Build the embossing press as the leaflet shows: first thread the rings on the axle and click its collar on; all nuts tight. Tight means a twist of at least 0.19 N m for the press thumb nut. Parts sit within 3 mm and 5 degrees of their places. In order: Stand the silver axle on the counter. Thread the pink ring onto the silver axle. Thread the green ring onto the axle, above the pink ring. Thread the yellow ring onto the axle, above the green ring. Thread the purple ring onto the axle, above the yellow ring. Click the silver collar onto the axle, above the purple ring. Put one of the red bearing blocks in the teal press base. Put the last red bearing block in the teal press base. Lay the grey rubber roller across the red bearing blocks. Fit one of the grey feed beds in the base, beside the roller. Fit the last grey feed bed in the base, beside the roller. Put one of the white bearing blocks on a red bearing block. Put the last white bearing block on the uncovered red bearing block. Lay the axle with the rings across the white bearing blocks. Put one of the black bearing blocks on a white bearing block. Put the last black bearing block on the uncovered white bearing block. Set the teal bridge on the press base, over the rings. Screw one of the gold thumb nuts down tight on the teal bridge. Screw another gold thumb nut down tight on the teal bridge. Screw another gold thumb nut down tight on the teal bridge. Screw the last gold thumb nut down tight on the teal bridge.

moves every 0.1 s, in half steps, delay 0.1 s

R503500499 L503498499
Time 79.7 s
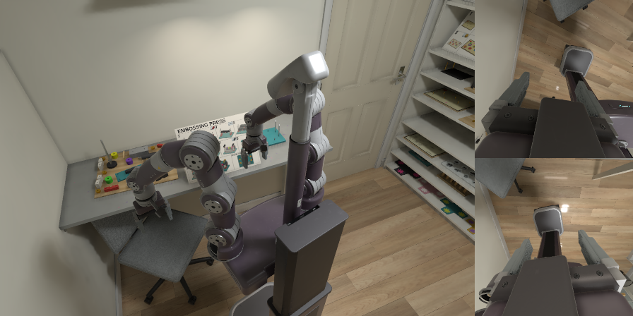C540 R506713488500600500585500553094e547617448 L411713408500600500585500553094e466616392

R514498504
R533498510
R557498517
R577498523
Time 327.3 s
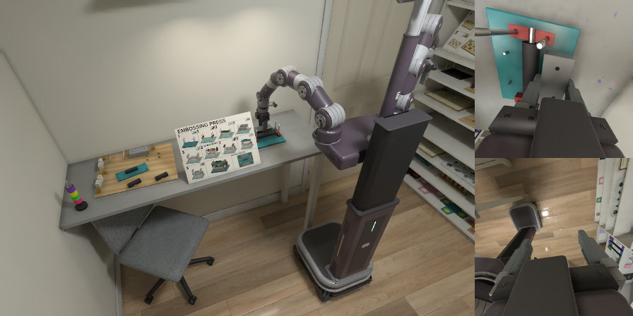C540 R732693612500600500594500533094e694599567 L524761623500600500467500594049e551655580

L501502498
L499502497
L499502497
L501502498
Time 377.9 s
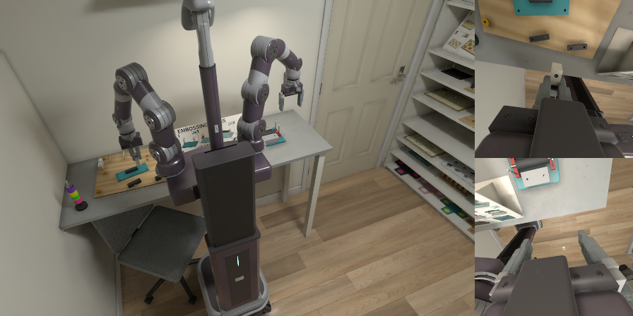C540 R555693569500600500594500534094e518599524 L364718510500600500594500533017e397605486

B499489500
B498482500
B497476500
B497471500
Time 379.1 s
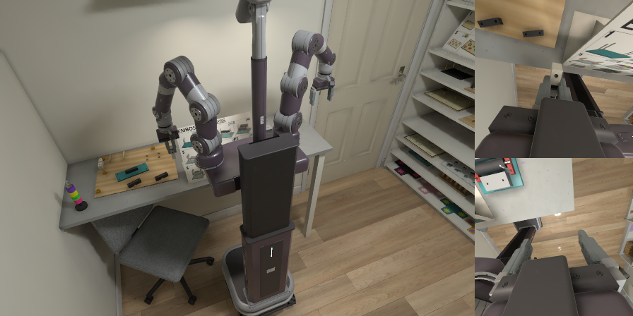C540 R603693581500600500594500534094e566599536 L412718522500600500594500533017e445605498

B494434500
B493433500
B493431499
B493430499
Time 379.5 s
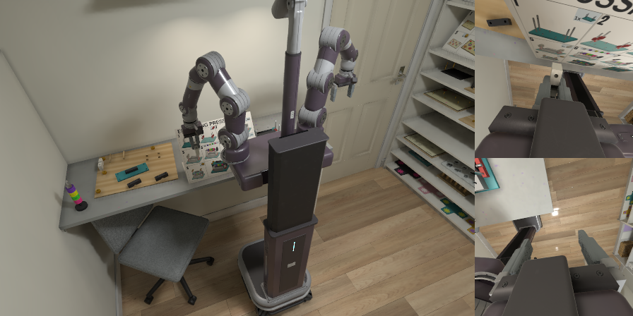C540 R632693589500600500594500533094e595599543 L441718530500600500594500533017e474605506

B493429500
B493430500
B494431500
B494431500
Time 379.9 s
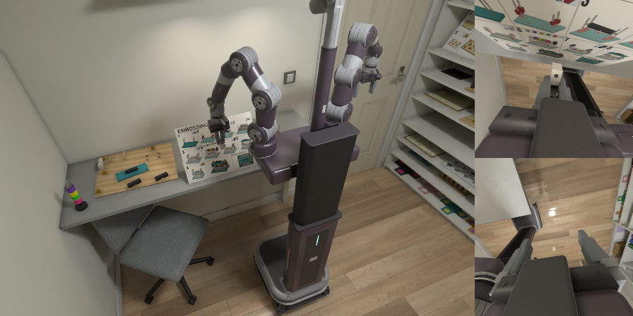C540 R663693596500600500594500533094e625599551 L472718537500600500594500533017e505605513

B494433500
B494435500
B494438500
B494441500
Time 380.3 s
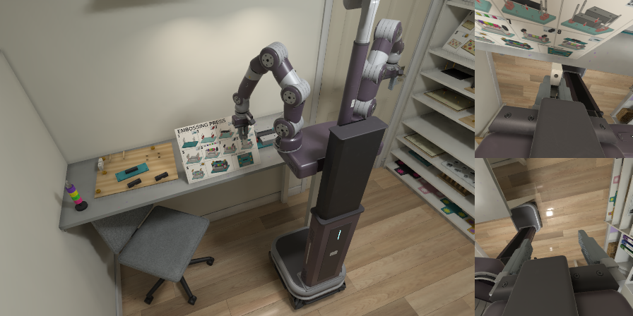C540 R691693603500600500594500533094e654599558 L500718545500600500594500533017e533605520

B494444500
B495448500
B495452500
B496457500
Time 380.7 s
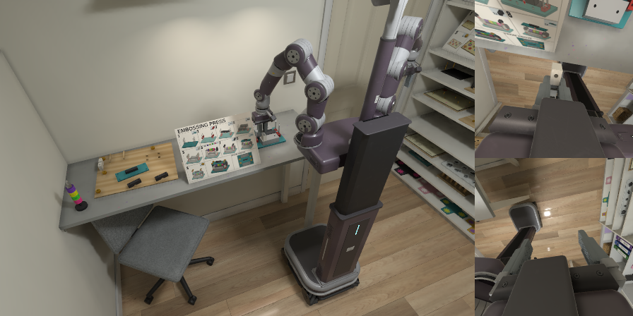C540 R714693609500600500594500533094e676599563 L523718550500600500594500533017e555605526

B496462500
B497467500
B498472500
B498478500
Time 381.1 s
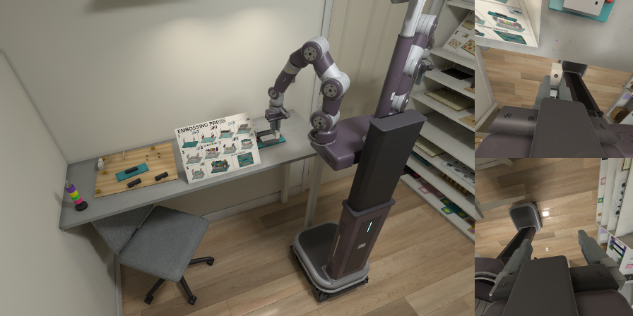C540 R729693613500600500594500533094e691599567 L538718554500600500594500533017e570605530

B498484500
B499490500
hold
hold
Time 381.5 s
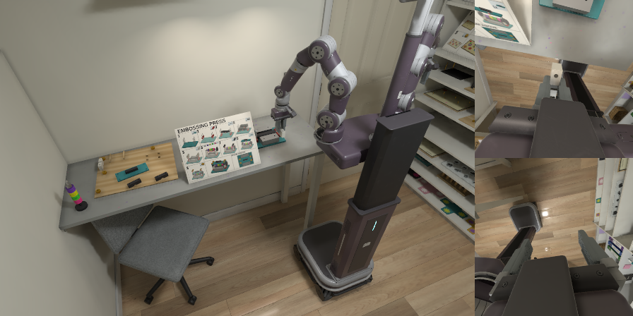C540 R734693614500600500594500533094e696599568 L542718555500600500594500533017e575605531

hold
hold
hold
hold
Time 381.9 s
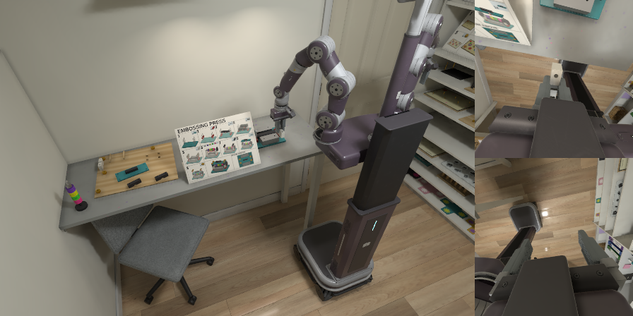C540 R733693614500600500594500533094e696599568 L542718555500600500594500533017e575605531

L497502516
Re498500499 L489506534e476502528
L483510551
L480514563
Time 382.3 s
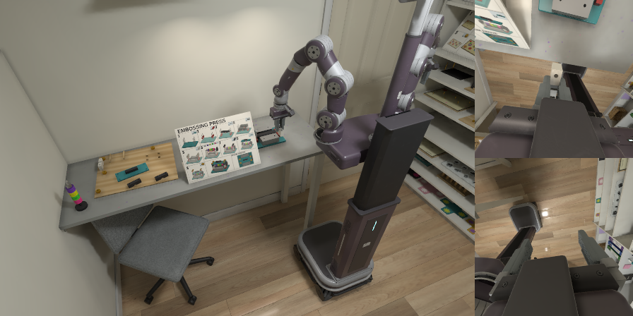C540 R733693613500600500594500533094e696599568 L540720562500600499594500533017e571606536

L478514568
L480514569
L480512567
L480512567
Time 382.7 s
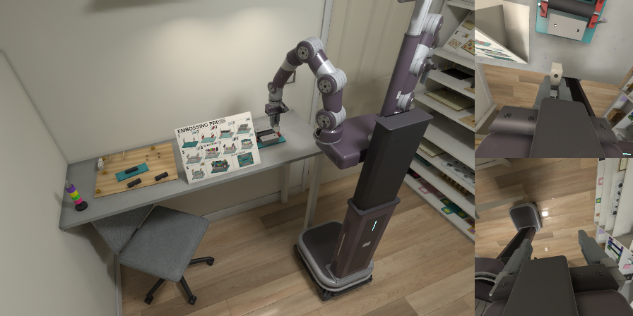C540 R733693614500600500594500533094e696599568 L535723577500600499594500533017e565611546

L478512567
L478512568502502501500
L473514565
L466516560
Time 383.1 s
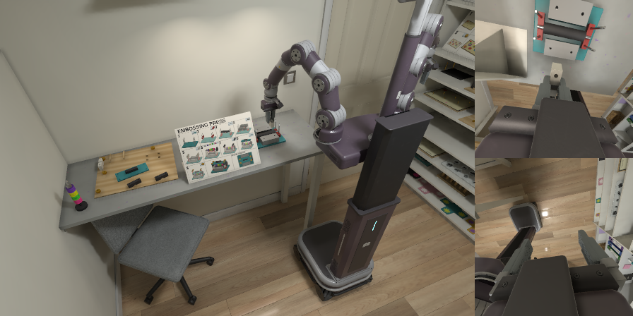C540 R733693614500600500594500533094e696599568 L530726592500600499595500532017e560618556

L454516550
L445518541
L437518532
L438516524
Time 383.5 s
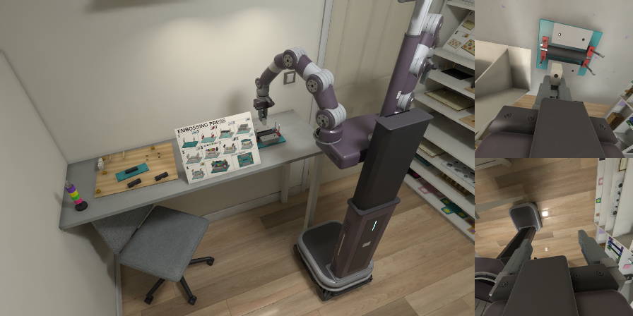C540 R733693614500600500594500533094e696599568 L519730602501600499595500532017e552627563

L451510516
L468508508
L484510503
L496514501
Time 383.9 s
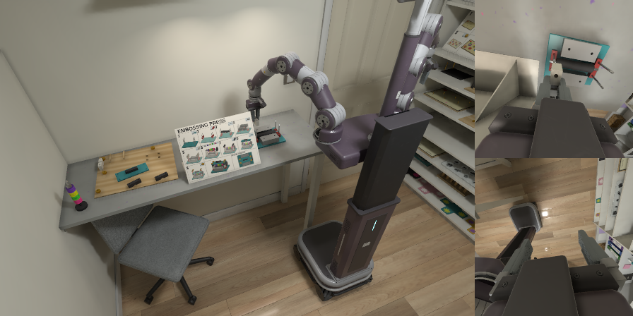C540 R733693614500600500594500533094e696599568 L511733605500600500595500532017e548632565

L501516498
L501514496
L501510498
L501508498
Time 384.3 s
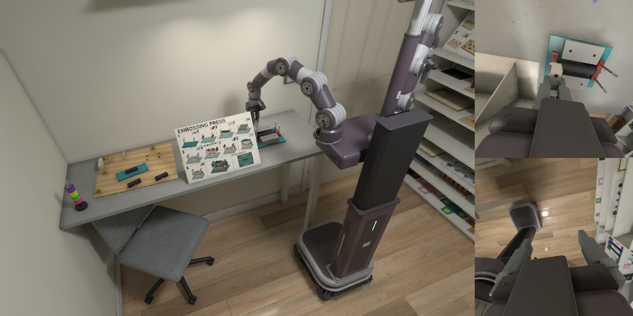C540 R733693614500600500594500533094e696599568 L511737605500600500595500532017e547634566

L501506498
hold
L501500496
hold
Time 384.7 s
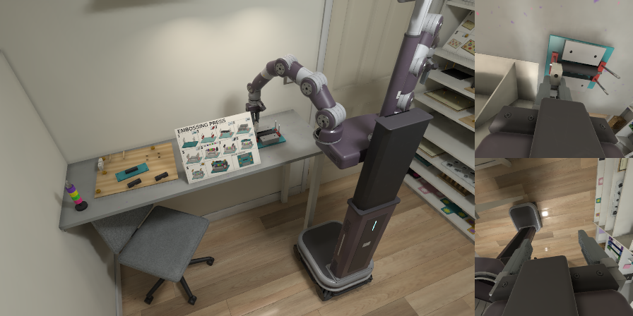C540 R733693614500600500594500533094e696599568 L511738605500600500595500532017e547635566

L501498498
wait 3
L499500497
L499502497
L499502497
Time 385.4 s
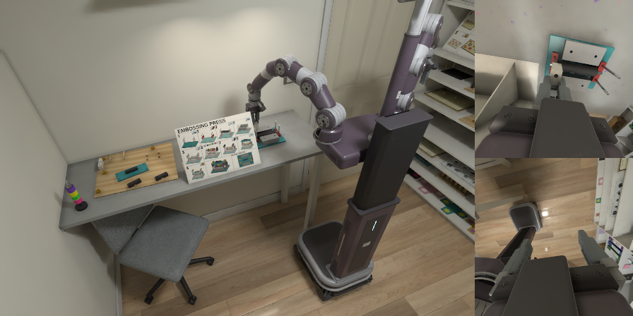C540 R733693614500600500594500533094e696599568 L511738605500600500595500532017e547636567

L499504497
L499504497
L501502498
L501502498
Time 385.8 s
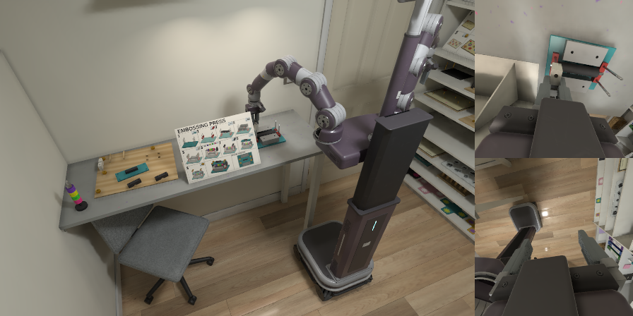C540 R733693614500600500594500533094e696599568 L510739605500600500595500532017e546636567

L501502498
L501502498
L501502498
L501502498
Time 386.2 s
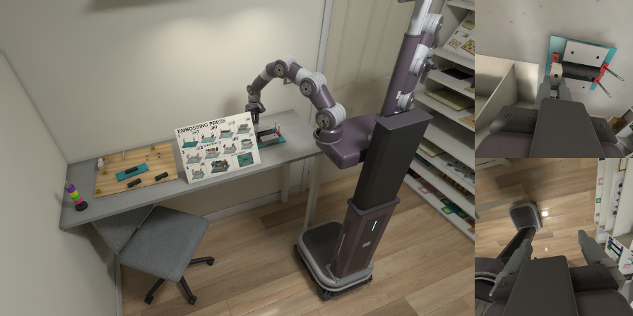C540 R733693614500600500594500533094e696599568 L511740605500600500595500532017e546637567

L501502498
L501502498
L501504498
L501504498
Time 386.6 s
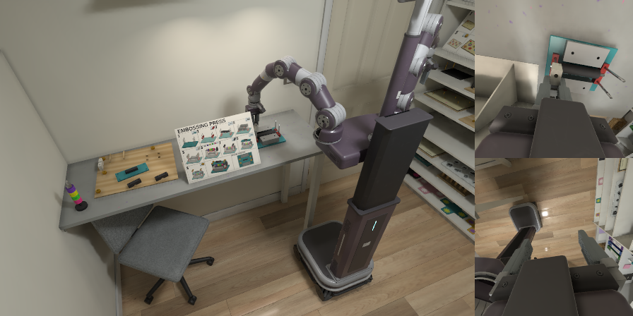C540 R733693614500600500594500533094e696599568 L510741605500600500595500532017e546638567

L501506498
L501508498
L501510496
L501510496
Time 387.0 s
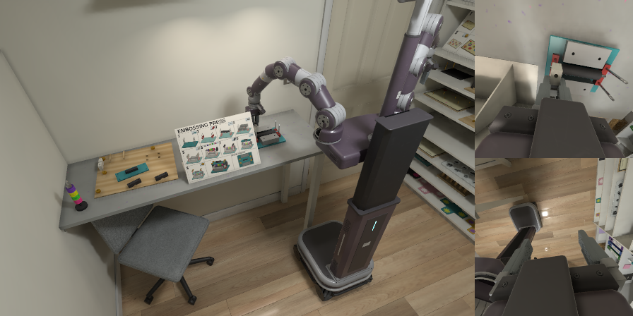C540 R733693614500600500594500533094e696599568 L511744605500600500595500532017e545639568

L501508498
L501508498
L503508499
L501508498
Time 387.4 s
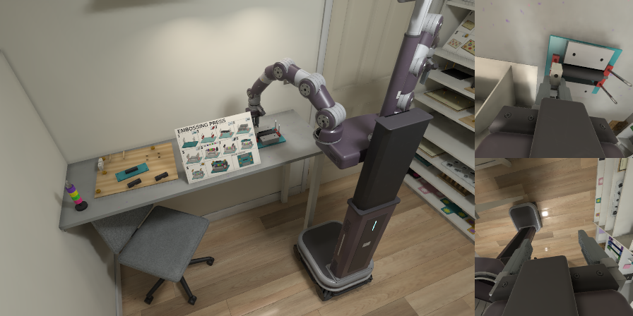C540 R733693614500600500594500533094e696599568 L511746605500600500595500532017e545640568

L501508498
L501508498
L501508498
L501508498
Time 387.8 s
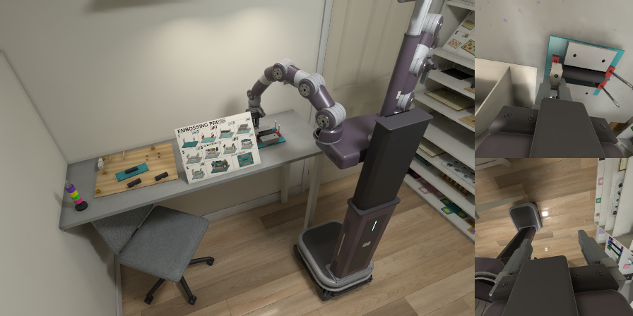C540 R733693614500600500594500533094e696599568 L511748605500600500595500532017e544642569

L501508498
L501508498
L501510498
L501510498
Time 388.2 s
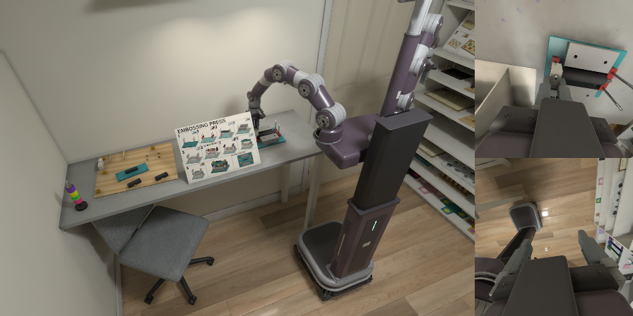C540 R733693614500600500594500533094e696599568 L511751605500600500595500532017e544644569

L501508498
L501506498
L501508498
L501508498
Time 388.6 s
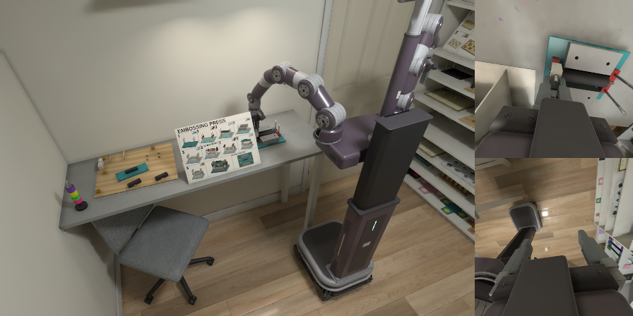C540 R733693614500600500594500533094e696599568 L511753605500600500595500532017e543645570

L501508498
L501508498
L501508498
L501508498
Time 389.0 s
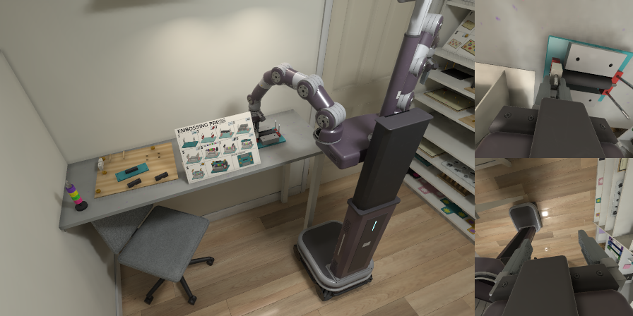C540 R733693614500600500594500533094e696599568 L511755605500600500595500532017e543647570

L501508498
L501510498
L501510498
L501508498
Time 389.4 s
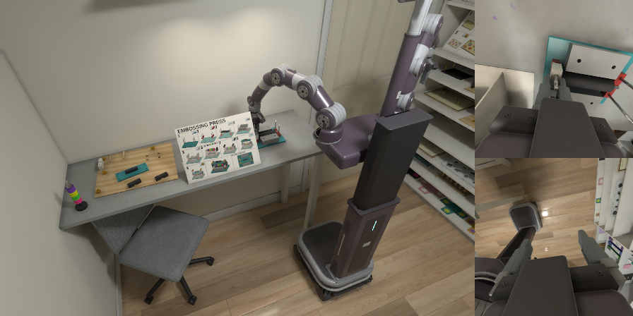C540 R733693614500600500594500533094e696599568 L511758605500600500595500532017e542649571

hold
L499500497
L501500498
L501502498
hold
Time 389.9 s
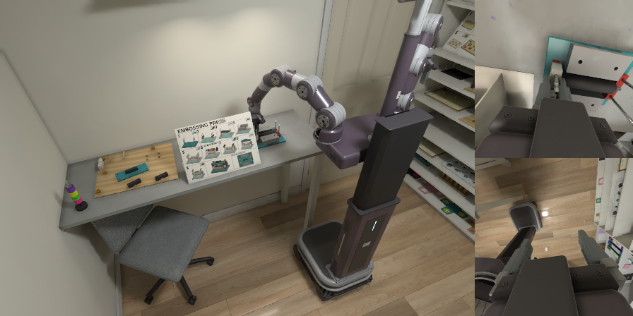C540 R733693614500600500594500533094e696599568 L511758605500600500595500532017e542650571

L501498498
hold
hold
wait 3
L501498498500500500514
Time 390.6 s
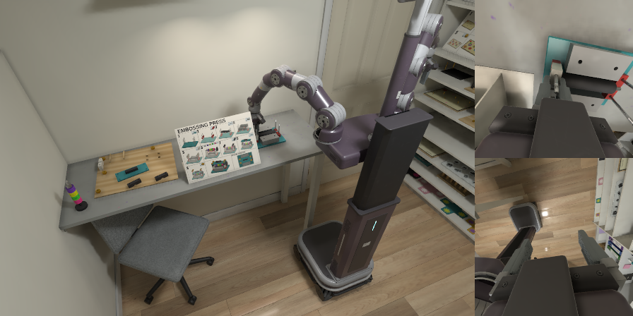C540 R733693614500600500594500533094e696599568 L511758605500600500595500532017e542649571

L501498498500500500513
hold
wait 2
L501496498
L501492498
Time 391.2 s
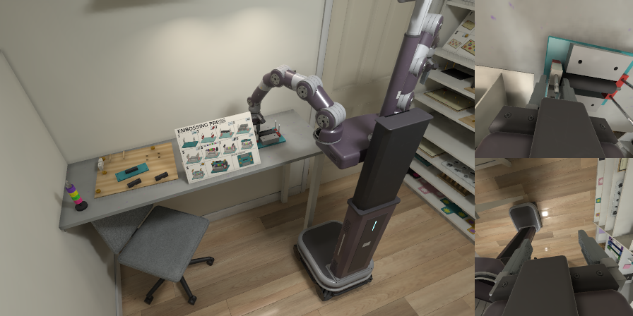C540 R733693614500600500594500533094e696599568 L511758605500600500595500532030e542649571

L501486498
L501480498
L501468496
L503456497
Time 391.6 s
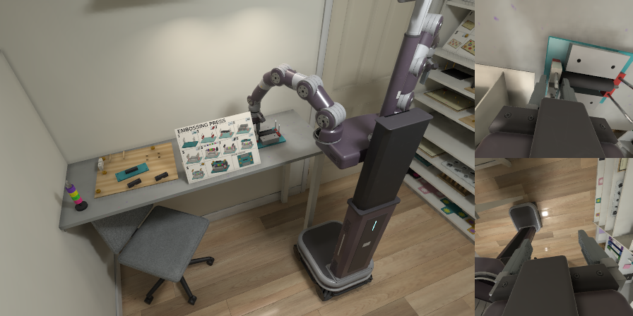C540 R733693614500600500594500533094e696599568 L511755605500600500595500532030e543646570

L501450498
L501450498
L501452498
L501452498
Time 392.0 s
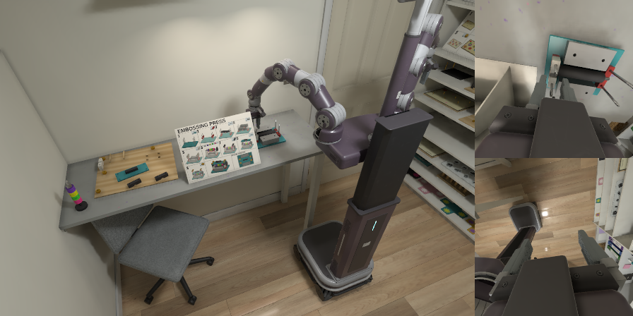C540 R733693614500600500594500533094e696599568 L511744605500600500595500532030e546639568

L499450497
L499452496
L501466498
L501484498
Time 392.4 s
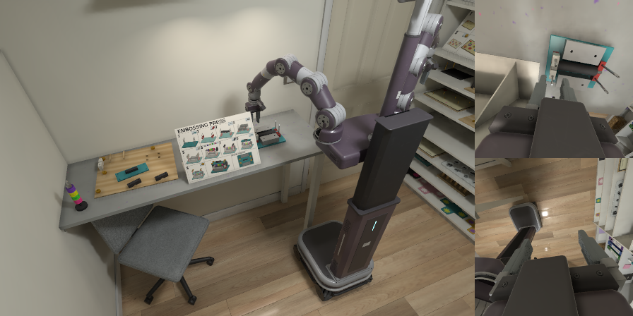C540 R733693614500600500594500533094e696599568 L511734605500600500595500532030e548633565

hold
hold
hold
hold
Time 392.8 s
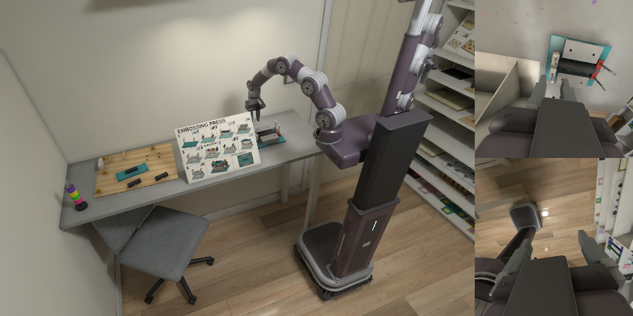C540 R733693614500600500594500533094e696599568 L511734605500600500595500532030e548633565

hold
hold
hold
L518494491
L537488483
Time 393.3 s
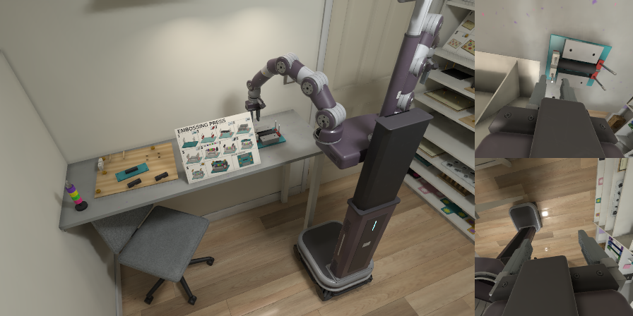C540 R733693614500600500594500533094e696599568 L512733604500600500595500532030e548632565

L557480474
L568476465500498500504
L565474454
L555474442
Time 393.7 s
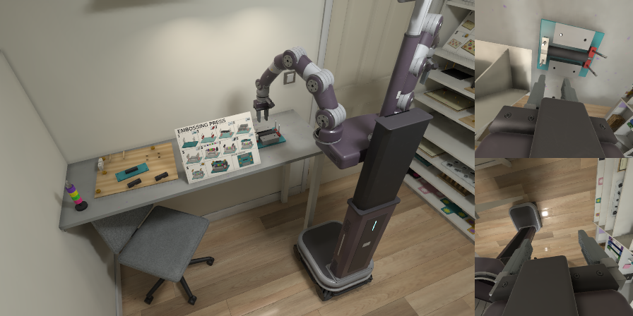C540 R733693614500600500594500533094e695599568 L525729597499600500594501533034e557622560

L542476430
L530480421
L524480420
L524480420499500497503
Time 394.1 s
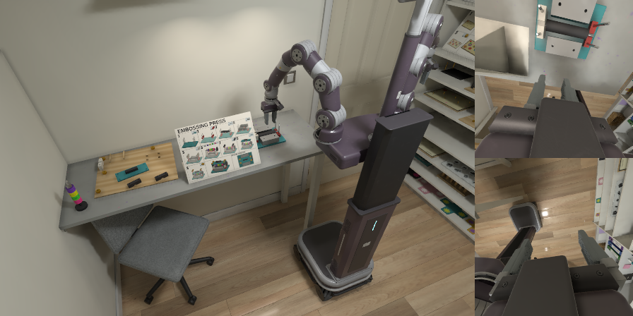C540 R733693614500600500594500533094e696599568 L533724581499600501594500533034e563613549

L525482418
L527482418
L527482418
L523482423498500499503
